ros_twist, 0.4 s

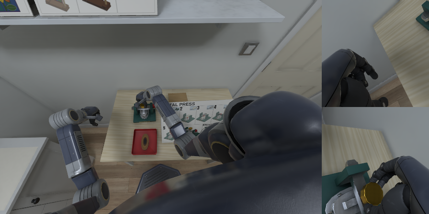R 560 -128 122, -1 0 -100, 95 31 -1, 33, tips 14 23 124, 24 71 125, 6 71 124, -9 40 61, -21 40 55. L 529 158 193, -1 10 -99, -92 40 5, 23, tips 15 -21 124, 15 -73 125, 6 -44 74, -10 -40 66, -21 -39 60. Base. Head -27 57. Camera 96 -33 789, 49 -25 -84, -46 -89 0

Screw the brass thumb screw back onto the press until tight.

right_twist: {linear: {x: -0.001, y: 0.000, z: 0.000}, angular: {x: 0.00, y: 0.01, z: -1.96}}
right_gripper: {position: 0.019}
right_thumb: {thumb_x: 0.002, thumb_y: 0.002, thumb_z: 0.000}
right_index: {index_x: 0.000, index_y: 0.000, index_z: 0.000}
right_middle: {middle_x: 0.000, middle_y: 0.000, middle_z: 0.000}
right_ring: {ring_x: 0.000, ring_y: 0.000, ring_z: -0.006}
right_little: {little_x: -0.001, little_y: -0.001, little_z: -0.004}
left_twist: {linear: {x: 0.000, y: 0.002, z: 0.000}, angular: {x: 0.00, y: 0.00, z: 0.00}}
left_gripper: {position: 0.022}
left_thumb: {thumb_x: 0.000, thumb_y: 0.000, thumb_z: 0.000}
left_index: {index_x: 0.000, index_y: 0.000, index_z: 0.000}
left_middle: {middle_x: 0.000, middle_y: 0.000, middle_z: 0.000}
left_ring: {ring_x: 0.000, ring_y: 0.000, ring_z: 0.000}
left_little: {little_x: 0.000, little_y: 0.000, little_z: 0.000}
cmd_vel: {linear: {x: 0.000, y: 0.000}, angular: {z: 0.000}}
head: {pan: 0.00, tilt: 0.00}
